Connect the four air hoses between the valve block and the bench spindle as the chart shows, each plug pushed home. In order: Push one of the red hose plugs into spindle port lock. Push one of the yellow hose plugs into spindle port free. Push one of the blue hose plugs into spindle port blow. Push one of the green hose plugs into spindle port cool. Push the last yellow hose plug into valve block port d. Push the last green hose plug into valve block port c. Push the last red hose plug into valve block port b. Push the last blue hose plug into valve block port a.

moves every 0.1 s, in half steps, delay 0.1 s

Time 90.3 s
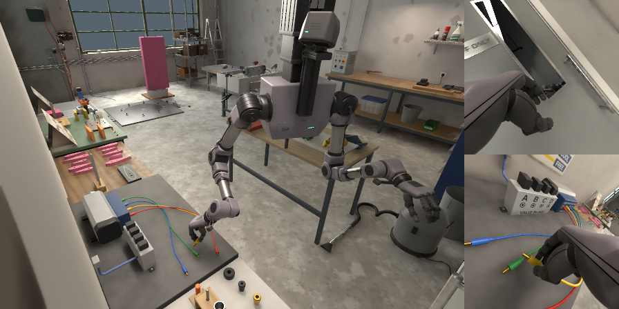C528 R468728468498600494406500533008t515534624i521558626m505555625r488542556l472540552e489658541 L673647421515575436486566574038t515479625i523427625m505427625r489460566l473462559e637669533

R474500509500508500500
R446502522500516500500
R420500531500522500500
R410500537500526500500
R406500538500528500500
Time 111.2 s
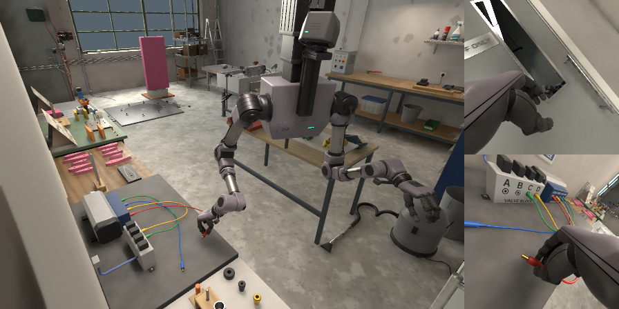C528 R473729481498600494410501543008t514533624i521557626m505555624r488542556l472539552e493656550 L673647421515575436486566574038t515479625i523427625m505427625r489460566l473462559e637669533

R396500479500530500500
R393500480502528501500
R396500479502528501500
R400500480500528500500
R404502479500524500500
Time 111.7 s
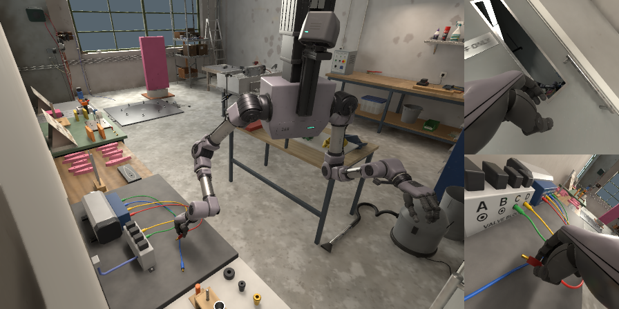C528 R445729476497600495425500567008t514533624i521557626m505555624r488543556l472540551e467646535 L673647421515575436486566574038t515479625i523427625m505427625r489460566l473462559e637669533

R412502479500518500500
R430502482500510500500
R448502487
R471502494
hold
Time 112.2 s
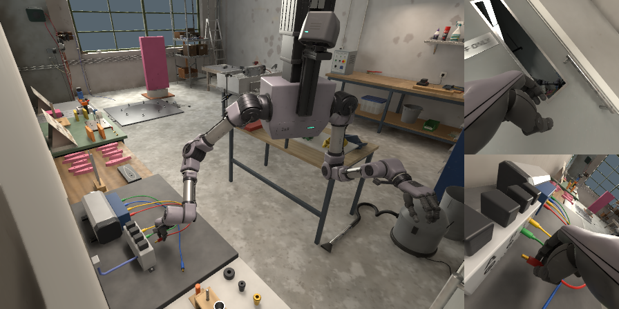C528 R424730471496600496436501577008t514533624i521557626m505555624r488543556l472540551e461641523 L673647421515575436486566574038t515479625i523427625m505427625r489460566l473462559e637669533

hold
hold
R493498494501504502500
R485496487501506502500
R484498483
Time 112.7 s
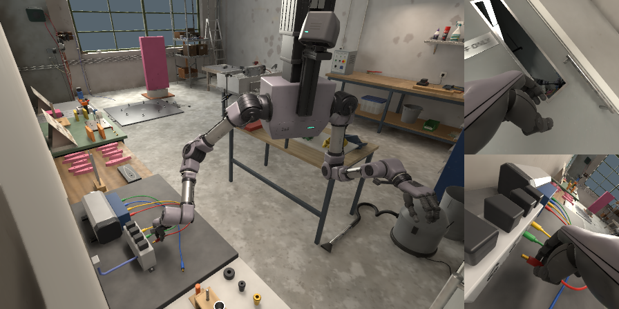C528 R422729470495600496436500577008t514533624i521557626m505555624r488543556l472540551e461642522 L673647421515575436486566574038t515479625i523427625m505427625r489460566l473462559e637669533

R484500485
R487500488
R488500490
R491500493
hold
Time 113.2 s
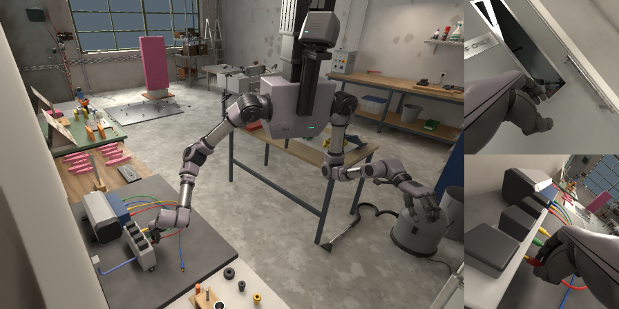C528 R418729467495600496438500578008t514533624i521557626m505555624r488543556l472540551e462643517 L673647421515575436486566574038t515479625i523427625m505427625r489460566l473462559e637669533

hold
R495498495t503522492i499487495m500491496
R491496489t504527489i499484494m500488494
R487494486498500501500t504528489
R486494484
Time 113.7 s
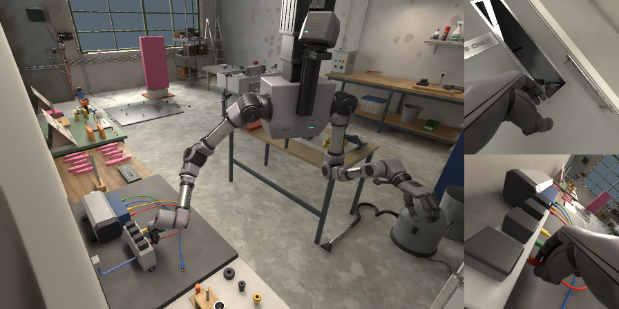C528 R417729466495600497438500578008t514533624i521557626m505555625r488543556l472540551e463643515 L673647421515575436486566574038t515479625i523427625m505427625r489460566l473462559e637669533

R487494482498498501500t505528488i499483493m500487494
R489494480
R488492476
R487490473495498503500
R487490473
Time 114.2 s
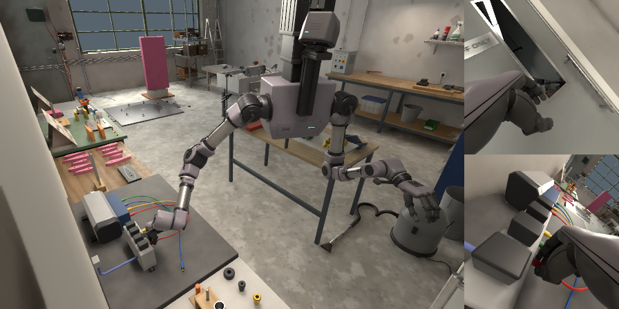C528 R416729465495600497438500578007t513534624i521558626m505555625r488543556l472540551e463644513 L673647421515575436486566574038t515479625i523427625m505427625r489460566l473462559e637669533

R485490473
R485488471
hold
hold
hold
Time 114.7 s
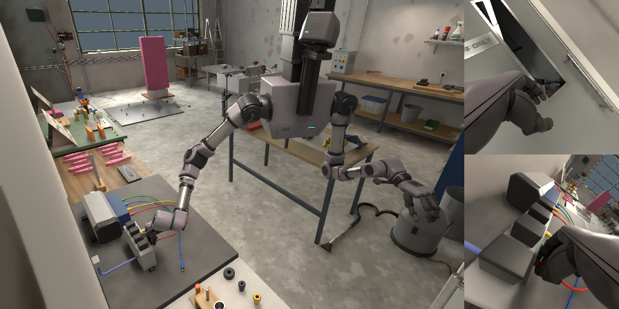C528 R415729464495600496438500578007t513535623i521559626m505556626r488543556l472540551e463644512 L673647422515576436486566574038t515479625i523427625m505427625r489460566l473462559e637669533

hold
R494496486498498501500
R497500495499500502500
R504502501500500500500
R509504507
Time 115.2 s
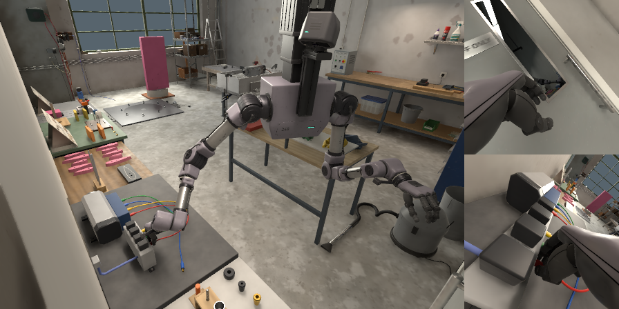C528 R415729464495600496438499578007t513535623i521558626m505556626r488543556l472540551e464644513 L673647421515575436486566574038t515479625i523427625m505427625r489460566l473462559e637669533

R509506507
hold
hold
hold
R504502501t504524491i499484494m500489494r500500501
R501502498t502509496i500496497m500500497r500499504l500499503
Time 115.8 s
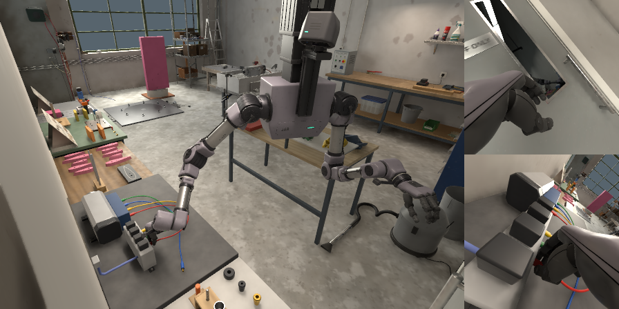C528 R415729464494600496438500578007t514535624i521558626m505556626r488543556l472540551e463644514 L672647421515575436486566574038t515479625i523427625m505427625r489460566l473462559e637669533

R501500498500500500500t501492500i501510499m500513499r500497507l500499504
R502494501t501486501i501514499m500517500r500499506l501497506
R513474506500494500500t501483501i501514499m500516501r500499506l500498506
R528460510500482500500t500490501i501508500m500508501r500500504
R544466500502462499500t500497500i500502500m500502500
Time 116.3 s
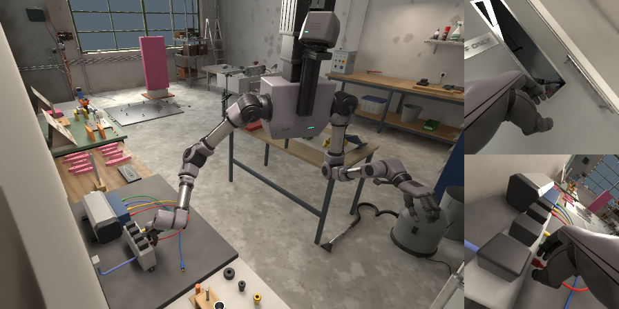C528 R417727464495600496436500577033t515524624i523571625m505571625r489541563l473537557e461642516 L673647421515575436486566574038t515479625i523427625m505427625r489460566l473462559e637669533

R555482482502444499500m500499500
R566496467501436498500
R570506458501434498500
R574510452500434500500
R577514447498432499500
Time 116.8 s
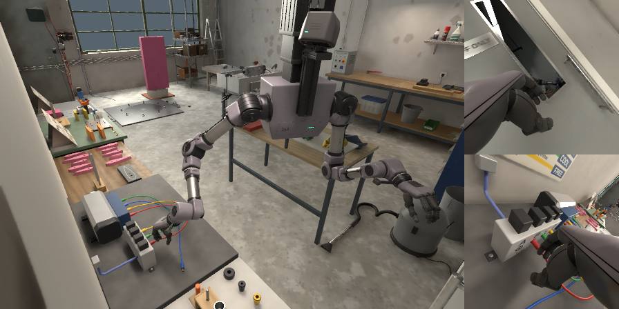C528 R431722459498600495408500538038t515520624i523573625m505573625r489540566l473537559e461641526 L673647421515575436486566574038t515479625i523427625m505427625r489460566l473462559e637669533

R577520449498434499500
R570526453498436499500
R557528462499446498500
R541526472499460498500
R521516485498478499500
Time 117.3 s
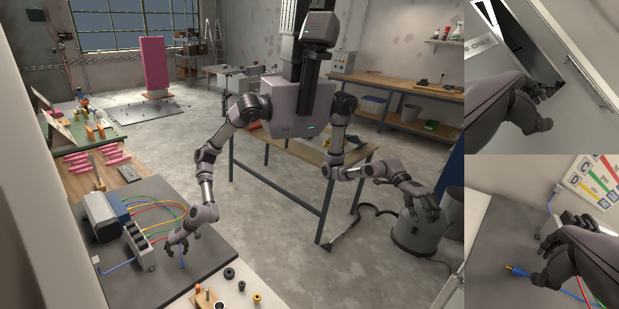C528 R450728446501600495402500481038t515520624i523573625m505573625r489540566l473537559e474652531 L673647421515575436486566574038t515479625i523427625m505427625r489460566l473462559e637669533

hold
hold
hold
hold
hold
R502510501t500503500i500497500m500497500
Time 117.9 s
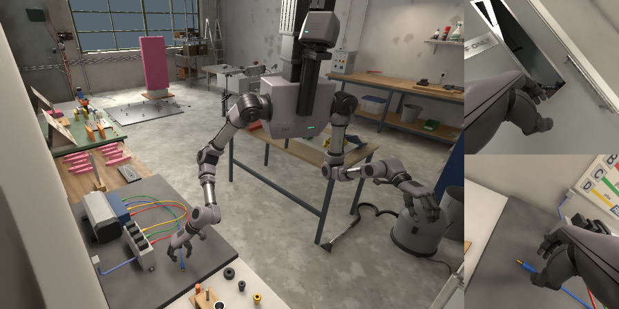C528 R453730444502600494404500471038t515520624i523573625m505573625r489540566l473537559e476653531 L673647421515575436486566574038t515479625i523427625m505427625r489460566l473462559e637669533

R504522499t500505500i500496500m500495500
R504532499i500496500m500495500
R502536499500502500500t500504500i500496500m500495500
R500532500t500504500i500496500m500495500
R502524501i500496500m500495500
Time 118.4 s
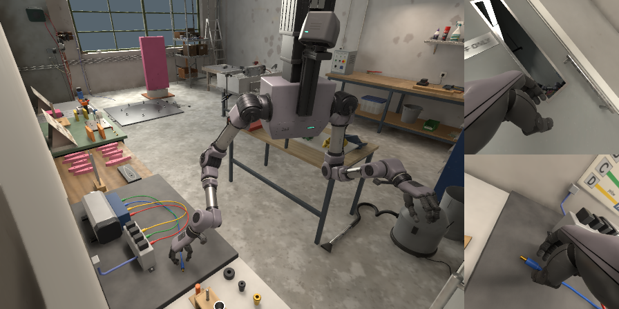C528 R453736444502600495404500472028t515525624i522569625m505567625r489540566l473537559e480656530 L673647421515575436486566574038t515479625i523427625m505427625r489460566l473462559e637669533

R499516502t500504500i500496500m500495500
R499510502t500504500i500496500m500495500
Rt500504500i500496500m500495500
R502504501t500504500i500496500m500495500
Rt500504500i500496500m500495500
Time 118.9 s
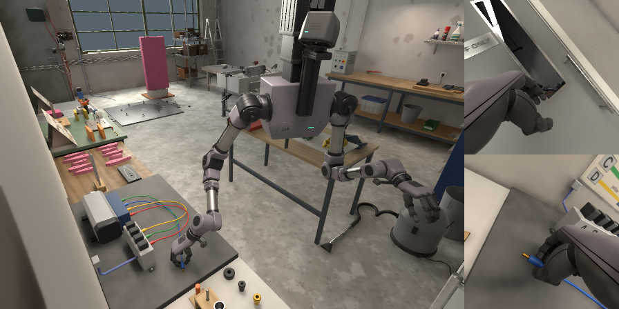C528 R453740444502600495404500472016t515531624i522563625m505560625r489540566l473537559e483658528 L672647421515575436486566574038t515479625i523427625m505427625r489460566l473462559e637669533

R502506501t500504500i500495500m500496500
Rt500499500i500495500m500501500
Rt500507498i500498499m500498499
Rt501514496i500495498m500495498r500500497l500500498
Rt502520493i499493496m500492496
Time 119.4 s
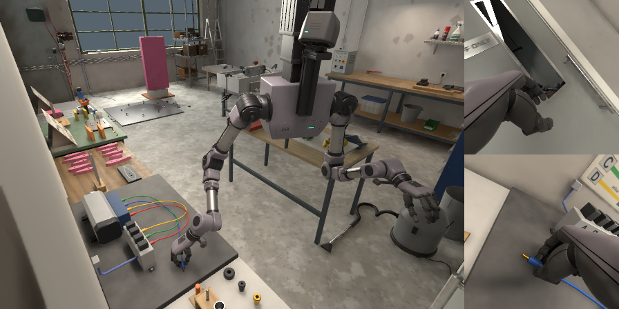C528 R453740444502600494404500472011t515532625i521559626m505557625r489540566l473537559e483658528 L672647421515575436486566574038t515479625i523427625m505427625r489460566l473462559e637669533

R501502502i499492497r500500497l500500497
R501486504500508500500i499491497m500492497r500500497
R498468506500518500500t502518494l500500498
R494462507500532500500r500500497l500500498
R488468511500542500500
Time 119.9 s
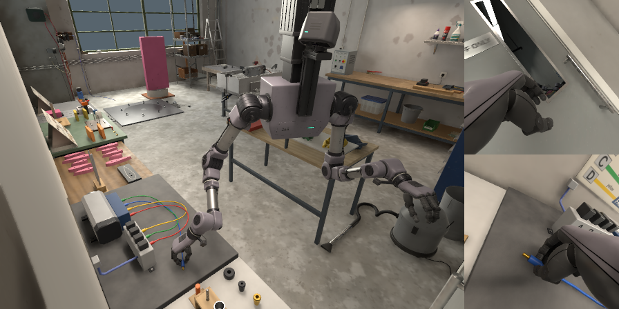C528 R453737444502600494402500478009t515534624i522559625m505556625r489540561l473537556e481657529 L673647421515575436486566574038t515479625i523427625m505427625r489460566l473462559e637669533

R488476513500546500500m500491496r500501497l500500498
R487480517502548501500
R484482518502548501500t502519494r500501498l500501498
R481484524502550501500
R476488526502548501500i499490497r500501498
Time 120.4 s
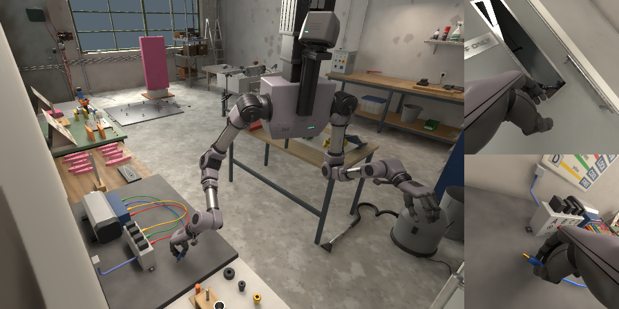C528 R450730448499600494402500520008t515534624i521559625m505556625r488541557l473538553e479656525 L673647421515575436486566574038t515479625i523427625m505427625r489460566l473462559e637669533

R472492532500548500500t502519493l500501499
R469496537500548500500
R463500541502548501500
R455502539502548499500
R451502534502542499500i499489496m500490495r500501500l500501499
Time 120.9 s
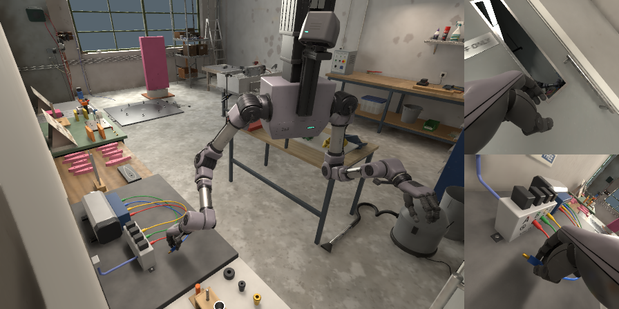C528 R442729458496600495420500561008t515535624i521559626m505556625r488542556l473539552e473653522 L673647421515575436486566574038t515479625i523427625m505427625r489460566l473462559e637669533

R448502516500528500500
R453502497500514500500
R472502490
hold
hold
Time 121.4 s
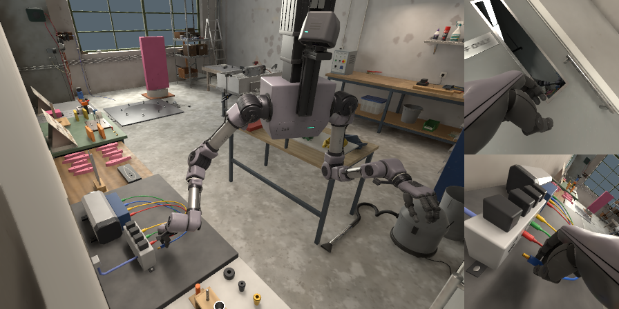C528 R431729461496600496436500577008t515535624i521559626m505556625r488543556l472540551e468648516 L673647421515575436486566574038t515479625i523427625m505427625r489460566l473462559e637669533

hold
hold
R492498491502498499500
R484498485
R480498482
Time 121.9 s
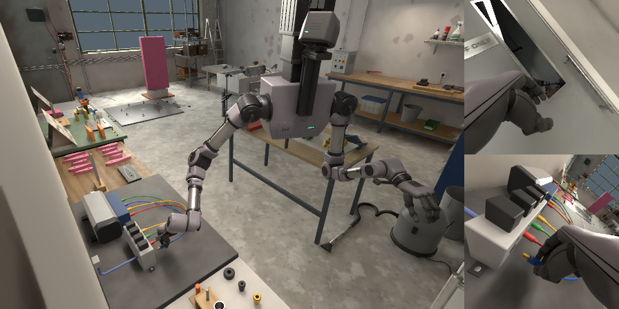C528 R430729461496600497435500576008t515535624i521559626m505556625r488543556l472540551e468649515 L673647421515575436486566574038t515479625i523427625m505427625r489460566l473462559e637669533

R484500485500498500500
R487500488
R488500490
R491500493
hold
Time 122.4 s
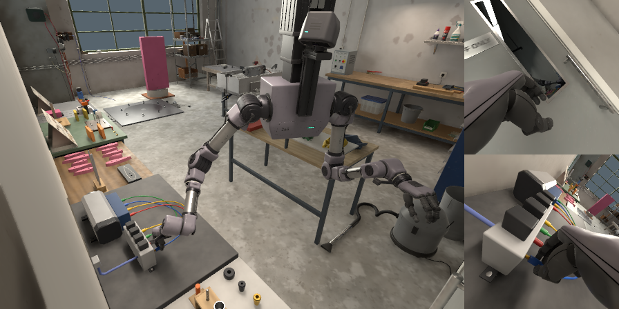C528 R426729457497600497435500576008t515535624i521559626m505556625r488543556l472540551e469649511 L673647421515575436486566574038t515479625i523427625m505427625r489460566l473462559e637669533

hold
hold
R495498495t503527489i499486495m500487494
R491496489t504528488i499485494m500486493
R487494486498500501500t504529488
R488494484
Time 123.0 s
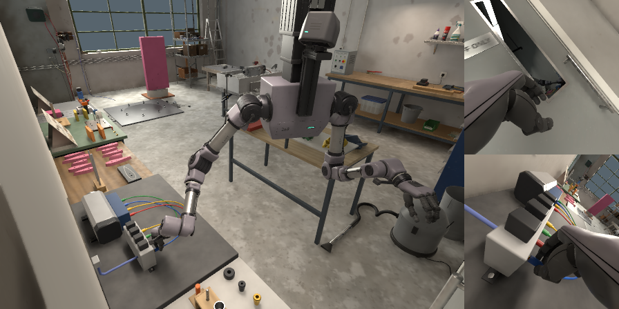C528 R425729456497600498435500576008t514535624i521559626m505556625r488543556l472540551e469649509 L673647421515575436486566574038t515479625i523427625m505427625r489460566l473462559e637669533

R487492482
R489492480498498501500
R488490476
R487490473
R487490473495498503500
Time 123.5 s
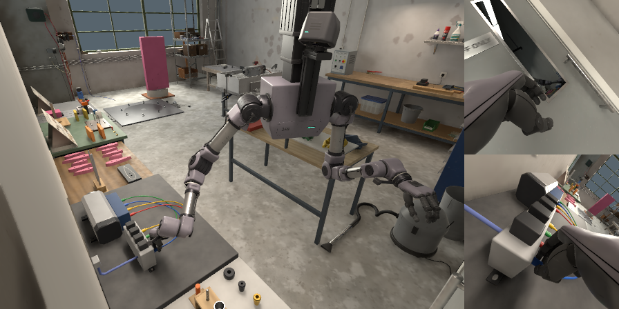C528 R424729455497600497435500576008t513535624i522559626m505556625r488543556l472540551e469649507 L673647422515575436486566574038t515479625i523427625m505427625r489460566l473462559e637669533

R487488473
R490490476
hold
hold
R494494486498498501500
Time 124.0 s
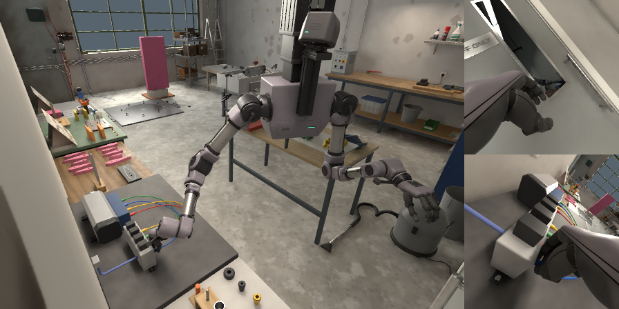C528 R423729454496600497435500576008t514536624i522560626m505557626r488543556l472540551e470649506 L673647422515576436486566574038t515479625i523427625m505427625r489460566l473462559e637669533

R497500497499500502500
R503502503500500500500
R509504507
R509504507
hold
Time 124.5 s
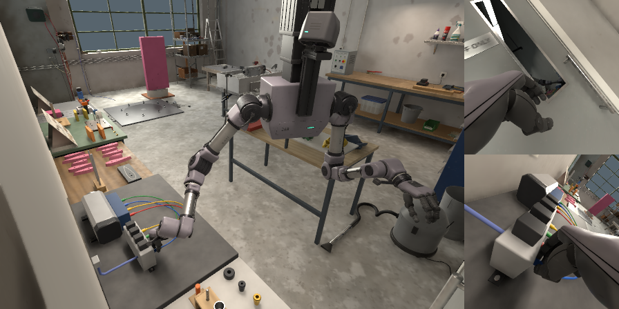C528 R423729454496600497435500576008t515536624i522560626m505557626r488543556l472540551e470649508 L672647421515575436485566574038t515479625i523427625m505427625r489460566l473462559e637669533

hold
R504502501t503524490i499486495m500488494r500499501l500500501
R499500498500500500500t501504497i500501499m500504498r500498504l500499504
R499498498t500482500i502518500m500521500r500497509
R502492501t500474500i502520500m500527500r500499507l501498506
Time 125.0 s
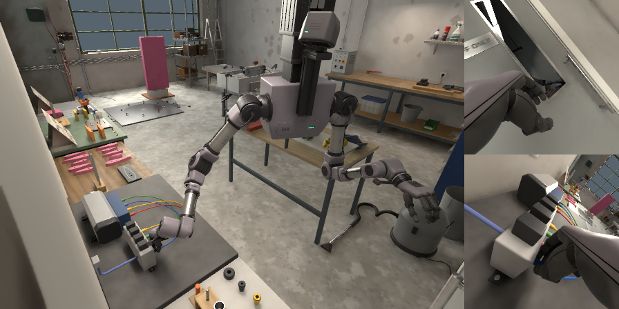C528 R423729454496600496434500576010t515535624i522562626m505559625r488542558l472539553e470649508 L673647421515575436486566574038t515479625i523427625m505427625r489460566l473462559e637669533

R512474510502498501500t500472501i502523500m500524501r500499506l500499506
R524454519502494499500t500485500i501511500m500511500r500500503l500499504
R537436523501482498500t500495500l500500502
R548422522501468498500
R560420521501454498500t500501500
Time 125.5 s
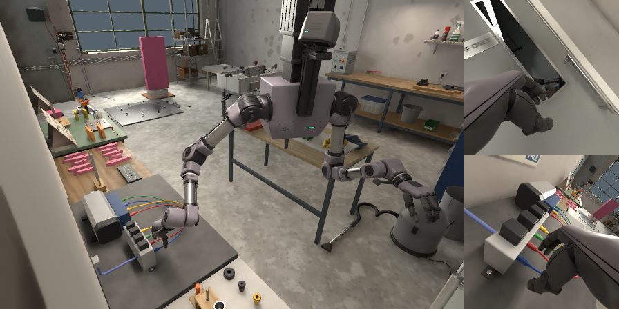C528 R430717457496600496427500569061t515509624i524585626m505585626r489540566l473538559e462643516 L673647421515575436486566574038t515479625i523427625m505427625r489460566l473462559e637669533

R566430515501446498500
R573448508501440498500
R571468499501438496500
R569484493501436498500
R563494489500436500500
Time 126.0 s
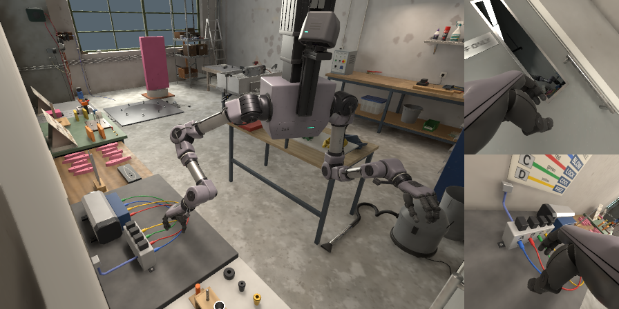C528 R447703459498600495403500523060t515509624i524585626m505585626r489540566l473538559e448621526 L673647421515575436486566574038t515479625i523427625m505427625r489460566l473462559e637669533

R564500487501438498500
R560502486498438499500
R548502487498448499500
R536502491498464499500
R521500493498480499500
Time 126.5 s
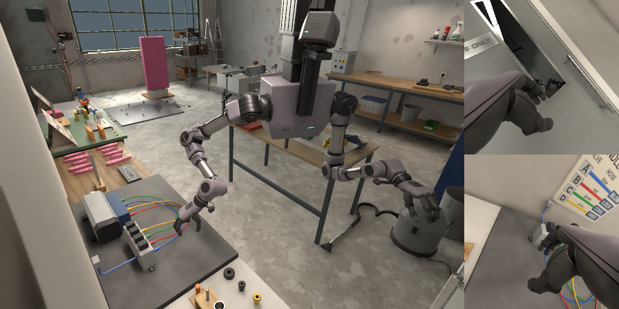C528 R462703456501600495404500471060t515509624i524585626m505585626r489540566l473538559e455630538 L673647421515575436486566574038t515479625i523427625m505427625r489460566l473462559e637669533

hold
hold
hold
hold
hold
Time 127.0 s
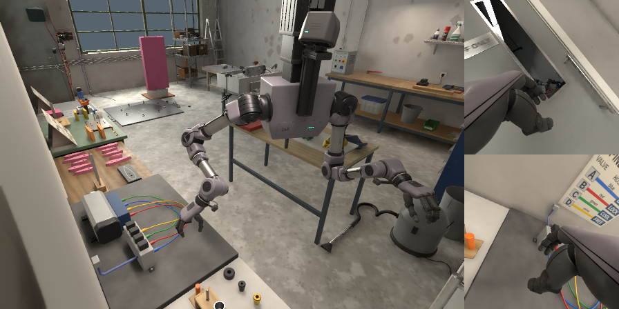C528 R464703455502600494406500466060t515509624i524585626m505585626r489540566l473538559e457632540 L673647421515575436486566574038t515479625i523427625m505427625r489460566l473462559e637669533

hold
hold
hold
hold
hold
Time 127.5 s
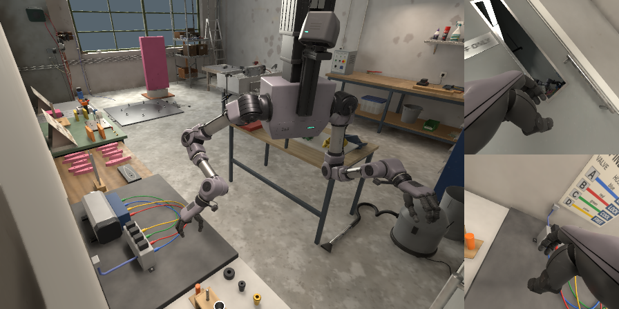C528 R464703455502600494406500466060t515509624i524585626m505585626r489540566l473538559e457632540 L673647421515575436486566574038t515479625i523427625m505427625r489460566l473462559e637669533

done
